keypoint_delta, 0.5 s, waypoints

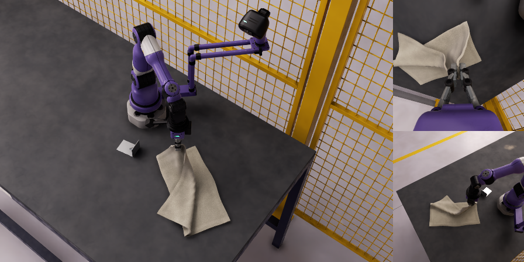R -33 1405 979, 0 100 0, 3 0 100, 4. Camera 1537, 2 80 60, 100 -2 0

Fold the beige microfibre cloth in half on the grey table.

R528584547492500506505500494
